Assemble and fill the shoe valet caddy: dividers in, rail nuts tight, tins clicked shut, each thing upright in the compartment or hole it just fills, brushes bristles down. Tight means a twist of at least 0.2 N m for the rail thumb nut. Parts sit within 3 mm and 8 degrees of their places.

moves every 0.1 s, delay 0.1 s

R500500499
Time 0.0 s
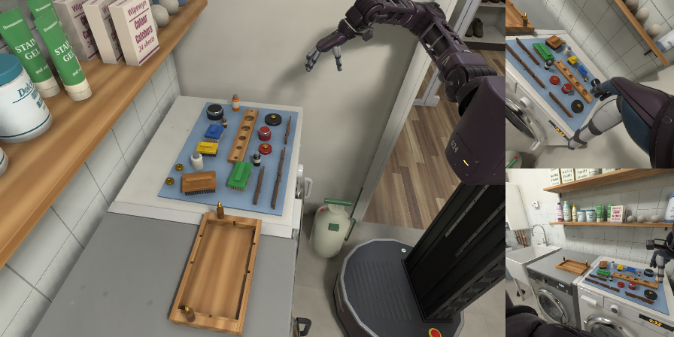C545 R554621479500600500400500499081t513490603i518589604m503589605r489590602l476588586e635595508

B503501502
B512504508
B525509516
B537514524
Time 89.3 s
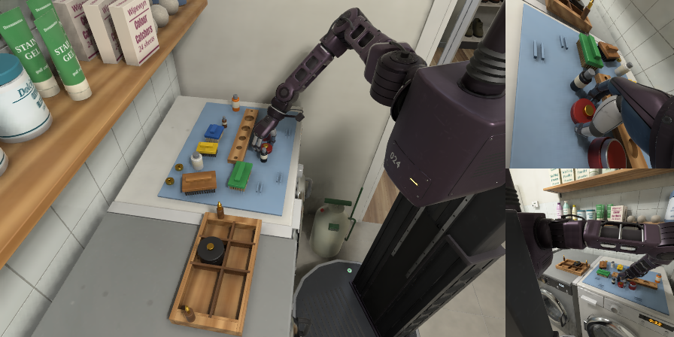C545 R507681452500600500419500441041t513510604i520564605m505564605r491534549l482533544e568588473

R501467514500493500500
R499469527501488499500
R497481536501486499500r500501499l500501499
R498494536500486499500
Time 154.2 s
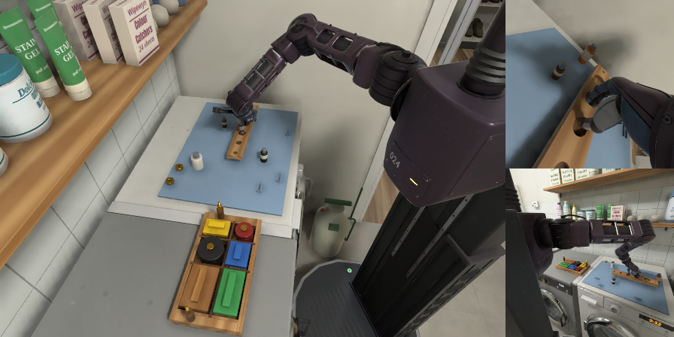C545 R488674469500600500519500598024t513521605i520557605m505557605r492535547l482535543e534588463

Rt502517495i498491498
hold
hold
R500490495500497500500
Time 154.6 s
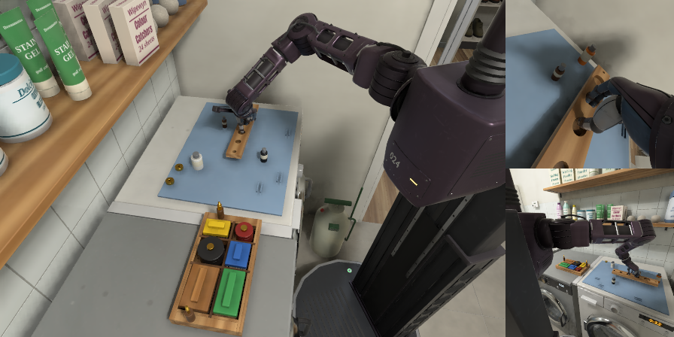C545 R488673469500600500518500598024t513521604i520557606m506557605r492536547l482535543e534588463

R499481491500494500500e507494505
R498478484501489501500
R497483477501484500500
R496489472500481500500t501518495i499490497
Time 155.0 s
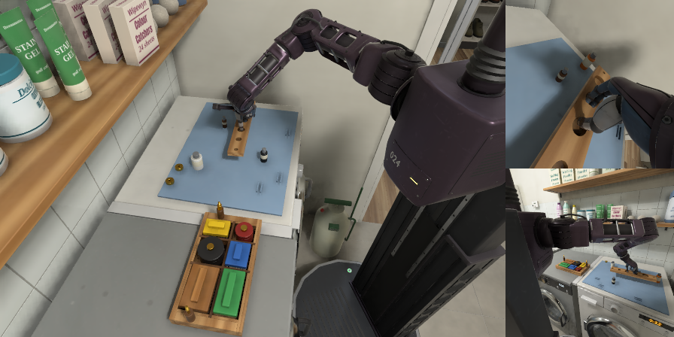C545 R487667466500600500510500600024t513521604i519558606m505557605r492536547l482535543e537586464

R495492470500480500500
R496493470500480500500
R496492470500480500500
R496493469500480500500t501519494i499490497m499491497
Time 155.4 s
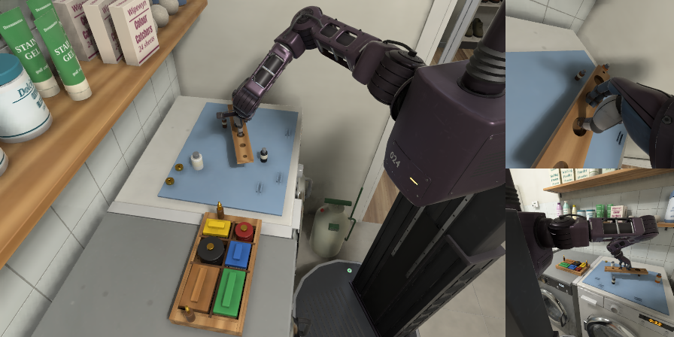C545 R485663453500600500478500598024t513521605i519557605m506557605r492536547l482535543e536584464

R496494469500480500500
R497495470500479500500t502520494
R498495472500480500500i499489497
R498494472500480500500m500490496
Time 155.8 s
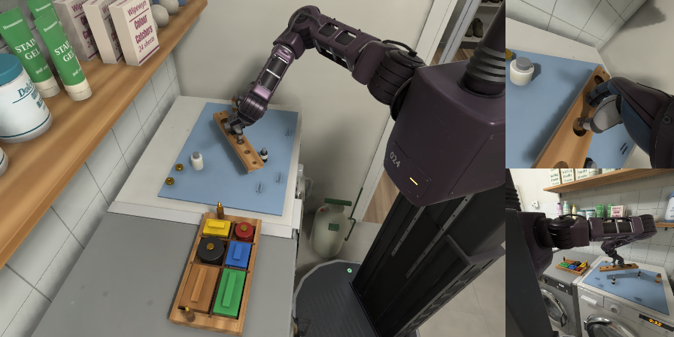C545 R483661441500600501451499587024t513521604i520557605m505557605r492536547l482535543e534583463

R498493473500480500500
R498493473500479499500
R497493472500479500500
R496492472500480500500
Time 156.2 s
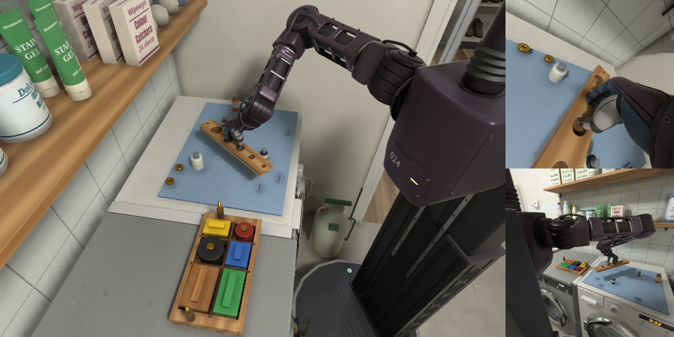C545 R482659430501600501428500569024t513521605i520557605m505557605r492536547l482535543e533583462

R496492472500480500500
R496492471500480500500
R496493470499480500500
R496494470499480500500
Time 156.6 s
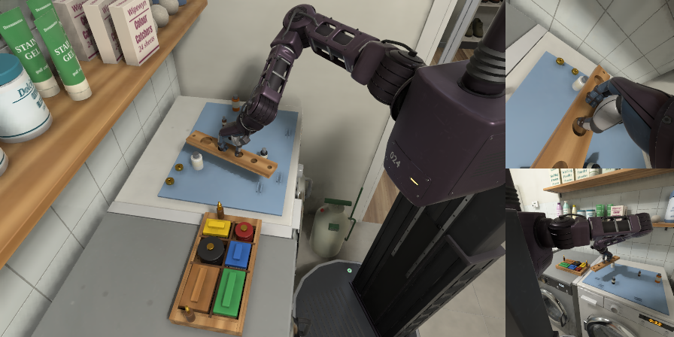C545 R481656420500600502413499549024t513521605i520557605m505557605r492536547l482535543e530582461

R496494470500479500500
R496493470500479500500t501520494m500491497e496509498
R496493470500480500500e497512499
R496494471500480500500e495508498
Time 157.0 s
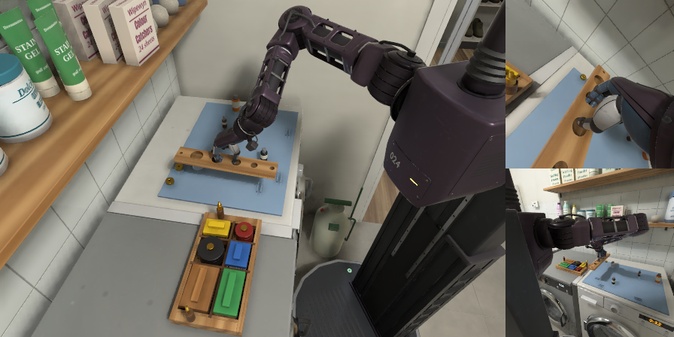C545 R478654406500600501402500517024t513521604i520557605m505557605r492536547l482535543e527582458

R496494470500480500500e491500493
R497494470500480500500e491496493
R497493470500480500500e490494492
R497493470500480501500e490496491
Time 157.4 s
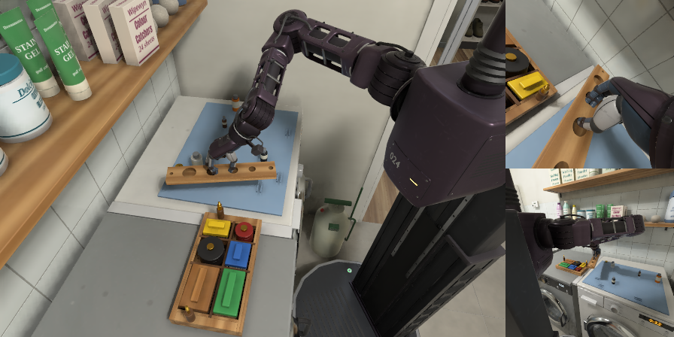C545 R477652396500600502400500492024t513521604i520557605m506557605r492536547l482535543e523583455

R498494471499480500500e490495490
R498494472499479500500e490494489
R497493473500480500500
R497493472500480500500
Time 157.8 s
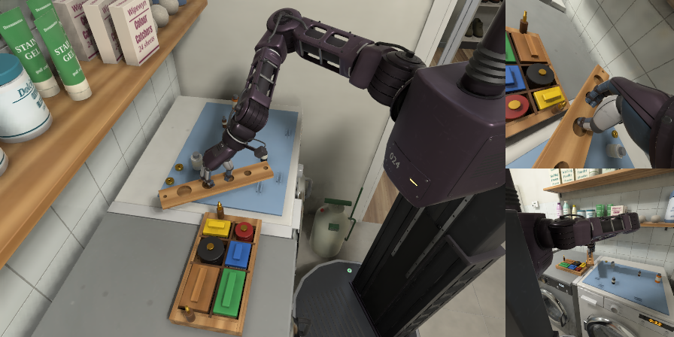C545 R475649383499600501408500460024t513521604i520557605m506557605r492536547l482535543e518580451

R496492471500480501500
R496492472500480501500
R497493472500480500500
R498493471500480500500e488495483
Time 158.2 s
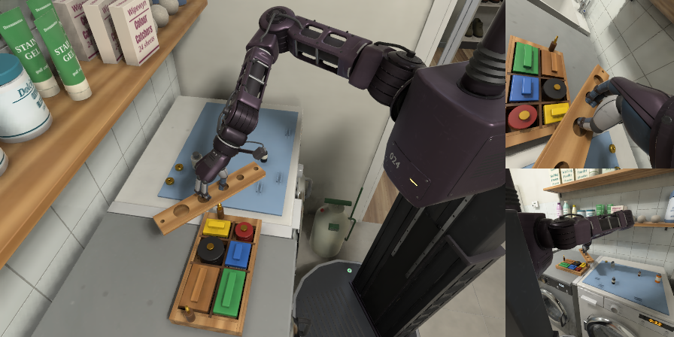C545 R473647372498600501423500436024t513521604i520557605m506557605r492536547l482535543e513577445

R498493470500479500500
R498494470499479500500
R497494471499480501500
R497495471500480501500t501519494i499490497
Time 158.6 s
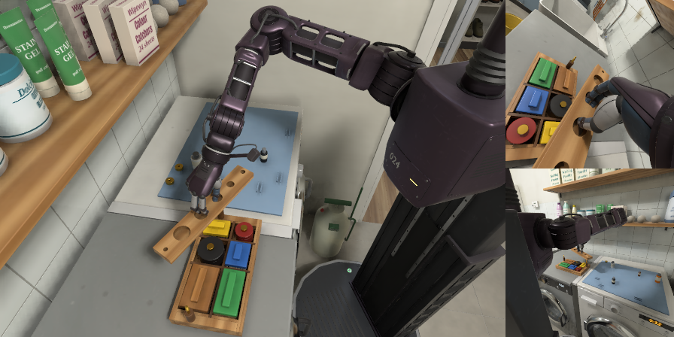C545 R471645361499600501443500418024t513521604i520557605m506557605r492536547l482535543e508574436

R497496471500480500500
R497502471500480500500
R497510473500481500500
R499517479500485501500
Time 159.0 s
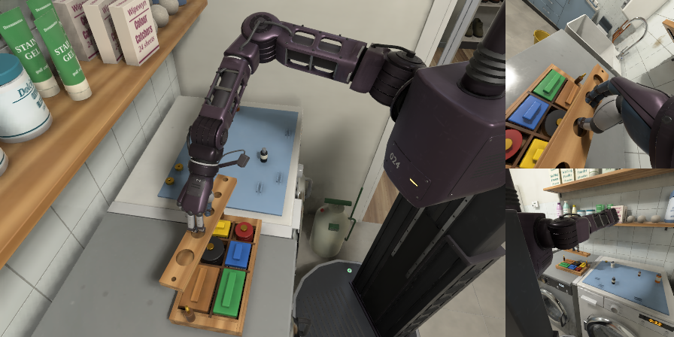C545 R469645348498600500472500404024t512521604i520557605m506557605r492536547l482535543e502574426

R502522486500491501500
R503518493500496501500t502520493m499490496
R502510499
R501503500
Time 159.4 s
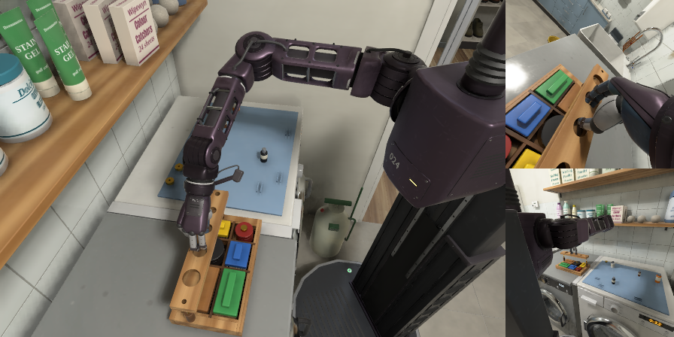C545 R468652343498600500483500401024t512521604i520557605m505557605r492536547l482535543e499582419

R502501500t503522493i499489497
hold
hold
hold
hold
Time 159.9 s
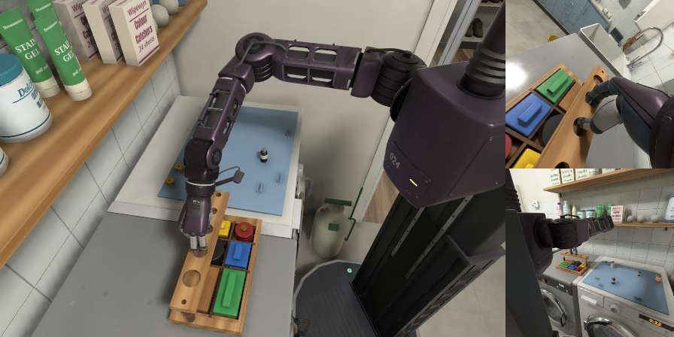C545 R469654343498600500483500401024t513521604i521557605m505557605r492536547l482535543e499583419

hold
R502499500t502521493i498490497
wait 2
R501502499499499499500
R500506500498499499500
R500509500
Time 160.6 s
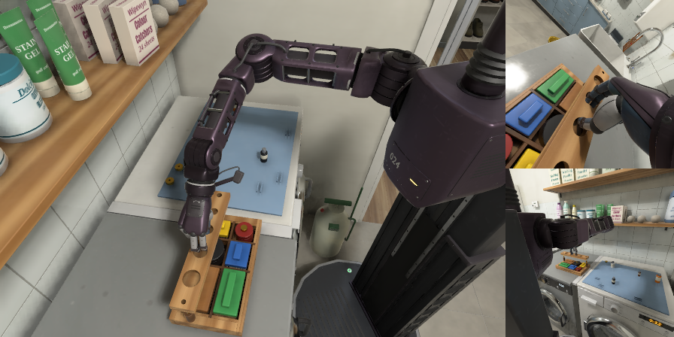C545 R469654343498600500483499401024t513521604i520557605m505557605r492536547l482535543e499584420

R500510501
R501508500
R501507499500499500500
R500504499
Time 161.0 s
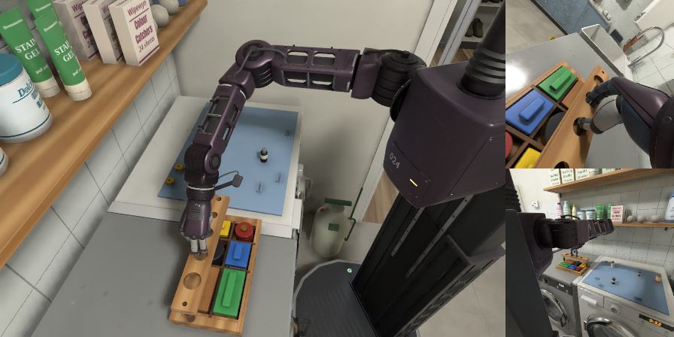C545 R468658344499600498484498401024t513521604i520557605m505557605r492536547l482535543e500587420

R499502499
R501501500
R503500501
R504500500
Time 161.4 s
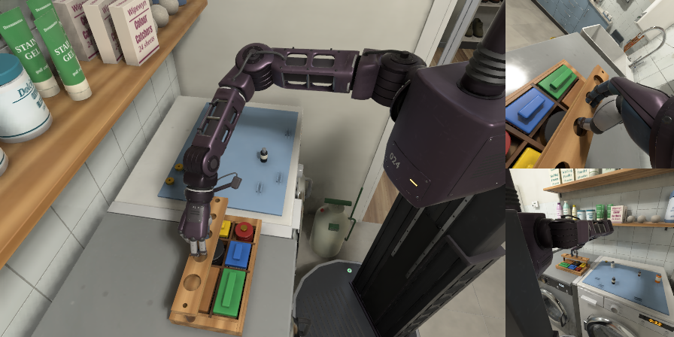C545 R468660344499600498485498401024t513521604i520557605m505557605r492536547l482535543e499589419

R504500498
R502501497
hold
R500499499
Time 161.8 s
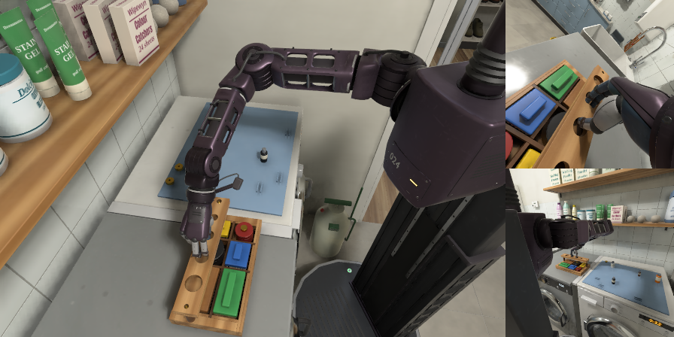C545 R468660343499600498485498401024t513521604i520557605m505557605r492536547l482535543e499589419

R500499500e500498500
R500500500e500499500
R501501499e500500500
hold
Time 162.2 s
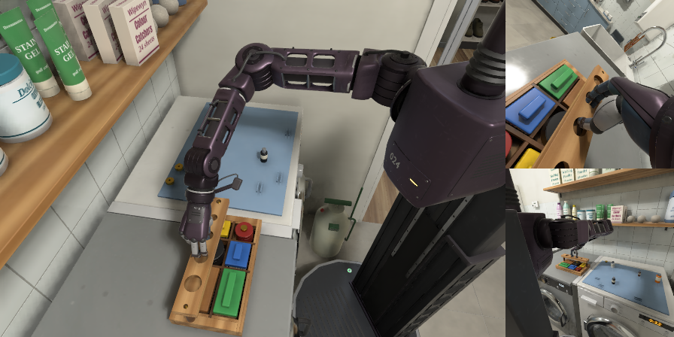C545 R468661343499600498485498401024t513521604i520557605m505557605r492536547l482535543e499589419

hold
hold
R502503500500500501500
R503507500500500502500
R503509500500501503500
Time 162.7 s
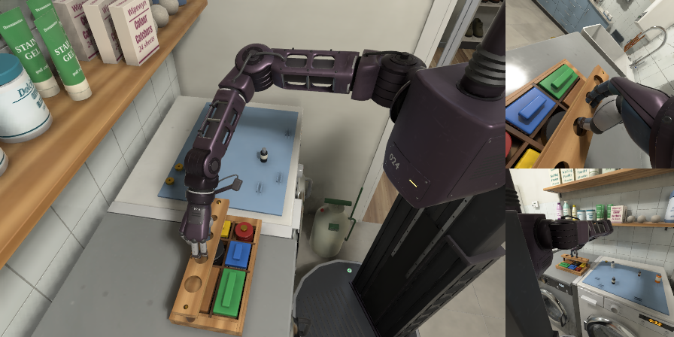C545 R468661343498600498485498401024t513521604i520557605m505557605r492536547l482535543e499589419

R502507499
R502503499500500501500
hold
hold
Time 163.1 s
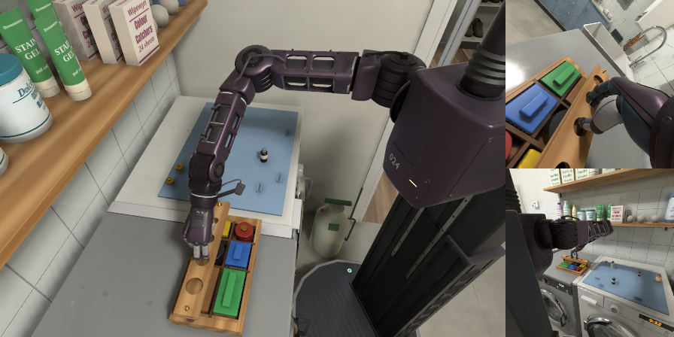C545 R469664343496600498484497401024t513521604i520557605m505557605r492536547l482535543e499590418

hold
Rt501511498i500494499m500495499
Rt499500500i500499500m500499500
R502500500t500498500i500502500m500502500
R501497500t500496500i500504500m500504500
R500484502500501500500t501492500i500509500m500509500r500500501l500500501
R498471505500503500500i500509500r500497503l500498504e502479509
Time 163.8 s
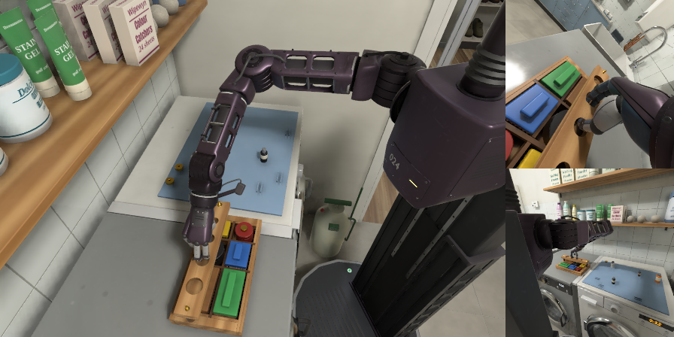C545 R469664343496600498484498401029t512518604i520560605m505560605r492536547l482535543e499589419

R491475518500509500500t500496500i500505500r500498505l500499503e505480515
R482487533500515500500i500501500r500499503l501498504e508487522
R477501543500518499500r500500502l501499503e510497525
R475508546500519499500r500500502l501499503e510501523
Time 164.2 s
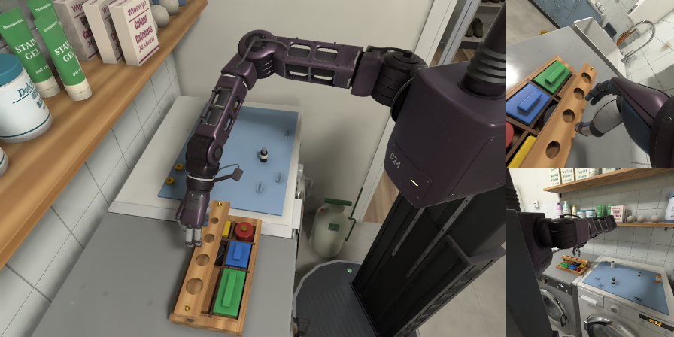C545 R466656349496600498476497403043t513512604i520567605m505567606r492533551l482534546e501583425

R475512546500520499500e510503521
R476512544500520500500r500500502
R476512544501520500500r500500502l500500501
R475511544501520499500e509510514
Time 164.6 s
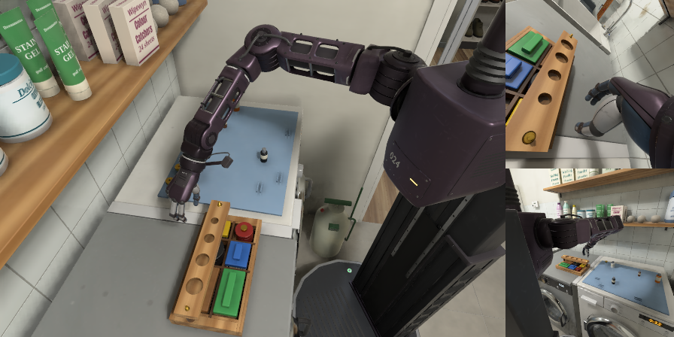C545 R456659368497600499450497413043t513512604i520567605m505567606r492533553l482533549e505584433

R475510545500520499500
R475510547500520500500
R474509547500520500500
R475510546500520500500
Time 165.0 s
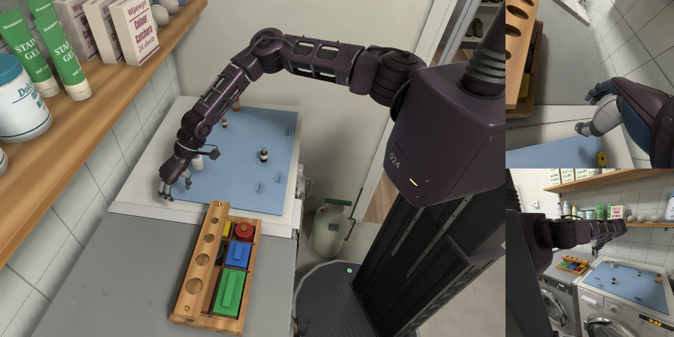C545 R444664389498600500425499434043t513512604i520567605m505567606r492533555l482533550e508588438

R476510544500519500500
R478510540501518500500e498509495
R483510529501513500500e496510492
R489511518501509500500e497511492
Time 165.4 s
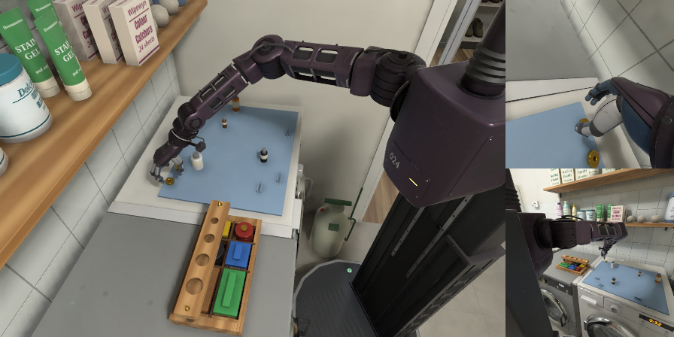C545 R434669408500600500410499457043t513512604i520567605m505567606r492533555l482533550e509592438

R495509508e498509494
R499506502
R501503500
hold
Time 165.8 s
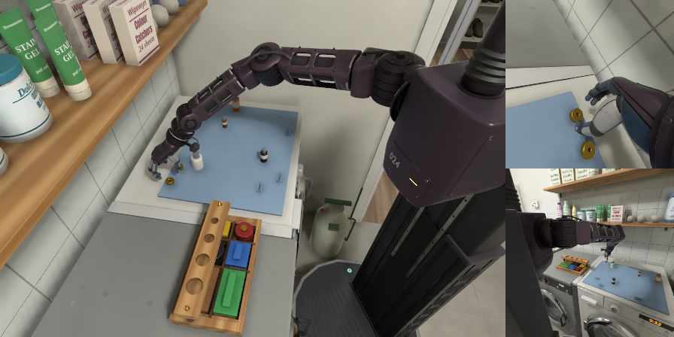C545 R431673413500600500407500464043t513512604i520567605m505567606r492533555l482533550e508596436

R501499499
hold
hold
R502508499t500501500m500499500
R502516499499501500500t500507500i500496500m500496499l500500499
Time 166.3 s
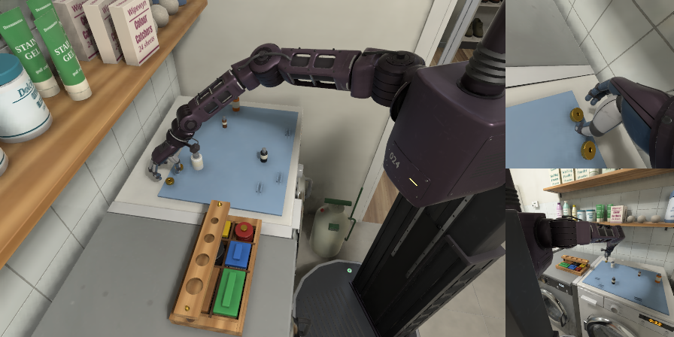C545 R431673413500600500407500464043t513512604i520567605m505567606r492533555l482533550e508596436

R502517498t500501500i500499500m500499500l500501500
R500513499t500509499i500495499m500495499l500500499
R500508499t500499500i500500499m501500500l500500501
R501504499t500498500i500501500
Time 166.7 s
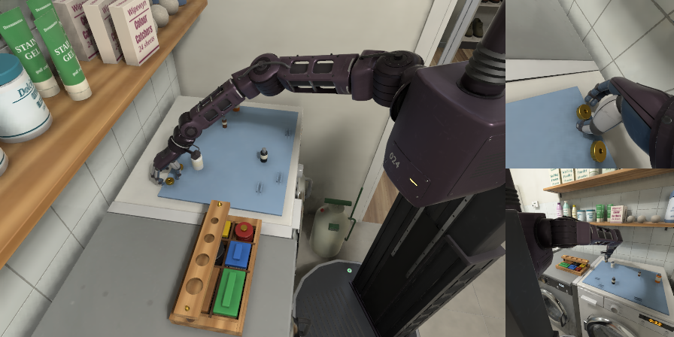C545 R431680413500600499406500465036t513516604i520564605m505564605r492533555l482533550e508602433

R501501499
Rm500501500
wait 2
Rt501511500i498496501m497495501
hold
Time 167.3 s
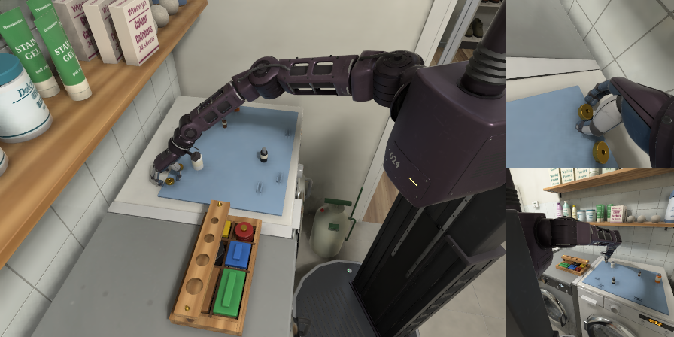C545 R430681413500600500406500465038t513514604i520565605m506565605r492533555l482533551e507603432

Ri499495501m498495501
Ri499493500m500494500
Ri499493499m500493499
Ri499492498
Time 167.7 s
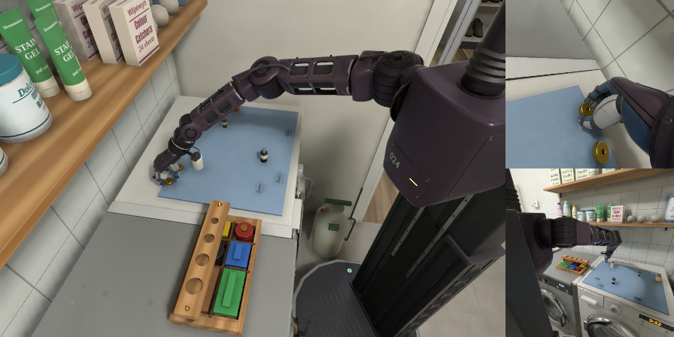C545 R430681413500600500406500465022t514524604i518560606m503559606r492533555l482533551e507603432

Rt500502500i500491498m500496499
R502499499t500505500i500491498m501496499
Rt501508499i500491498m501496499
Rt501512498i500491498
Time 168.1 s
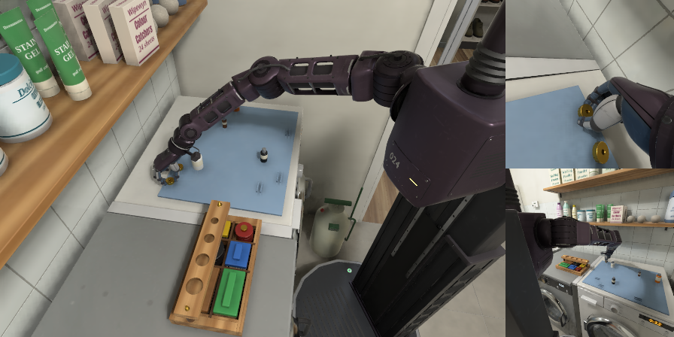C545 R430681413500600500406500465020t513522605i518554606m503553605r492533555l482533551e507603432

Rt502514497i499491497
Rt501515496m500498499
R501497499
R503488497
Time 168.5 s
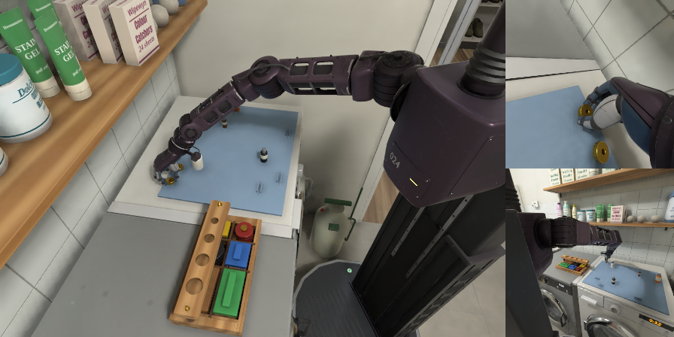C545 R431681413500600500406500465019t513522605i518554605m504553605r492533555l482533551e507603432

R506477494
R514471489
R523470483
R535476473e510472520
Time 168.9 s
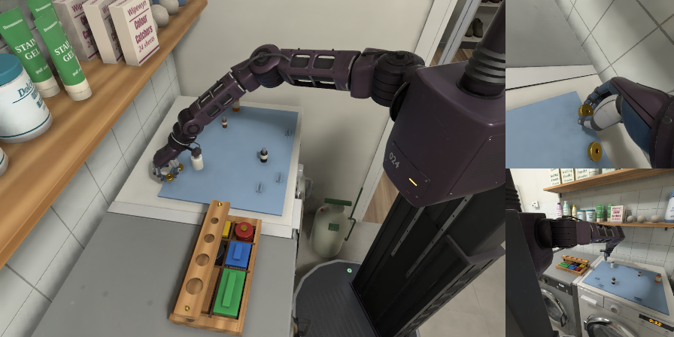C545 R433674411500600500406499465019t512523605i518555606m504554605r492533555l482533551e508595436

R543481466500499499500e516488524
R544482465e515498521
R543481466e512496516
R542481467
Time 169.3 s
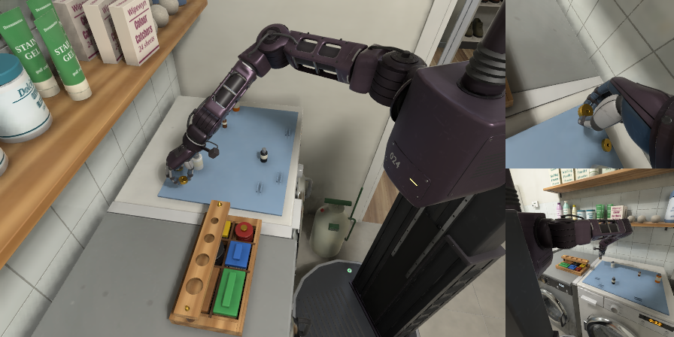C545 R448665399500600500407500464019t512523605i518555606m504554605r492533555l482533551e513587445

R542483467
R540486467
R538488467
R531489472
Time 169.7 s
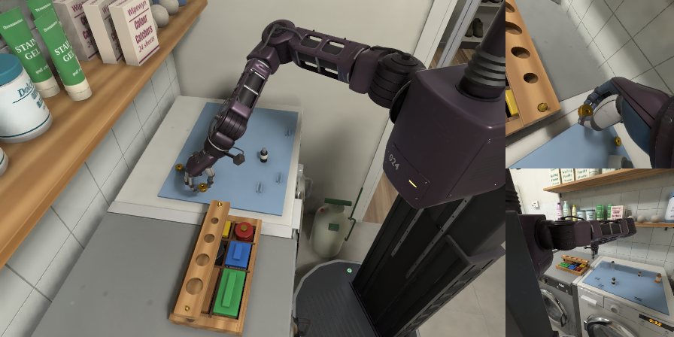C545 R464658386500600500407500464019t512523605i518555606m504554605r492533555l482533551e515586448

R523491479
R514495487500500499500
R508498493
hold
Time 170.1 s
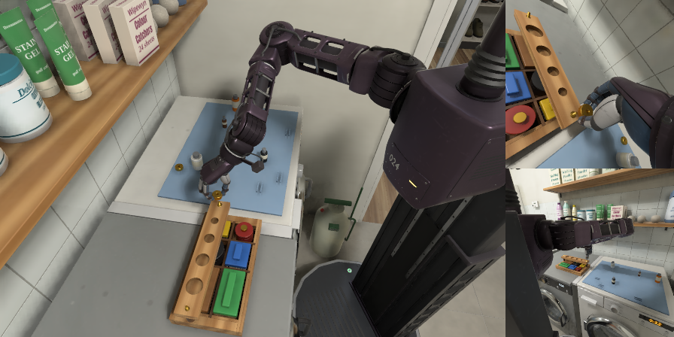C545 R474655377500600500407500464019t512523605i518555606m504554605r492533555l482533551e514587446

hold
hold
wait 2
R500503499501500499500e498498497
R500506499e497497496
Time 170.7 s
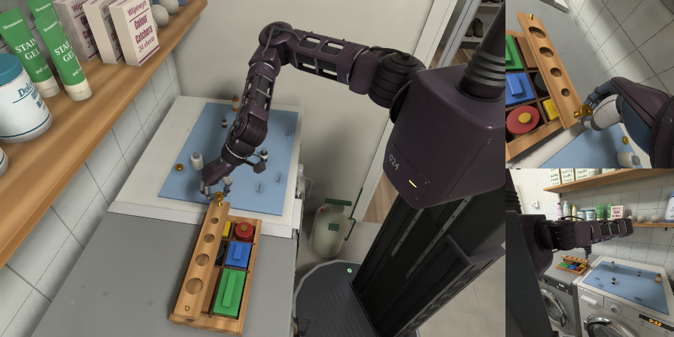C545 R475655376501600500407501464019t512523605i518555606m504554605r492533555l482533551e513587445

R500506498e498501497
R501505498e499504498
R500502499
R500500499500500500500
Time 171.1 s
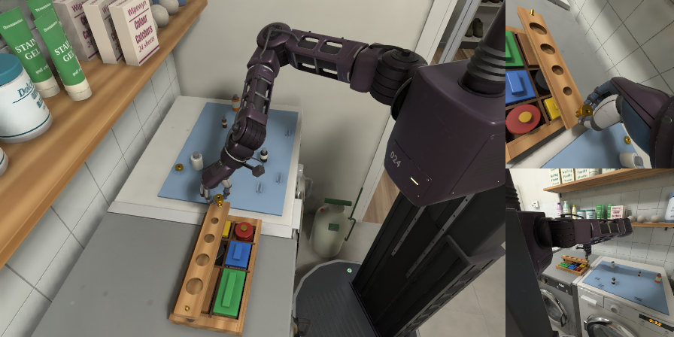C545 R475657376502600501407502464019t512523605i518555606m504554605r492533555l482533551e512587444

R501500498
R502500497
R503500498
R503500500
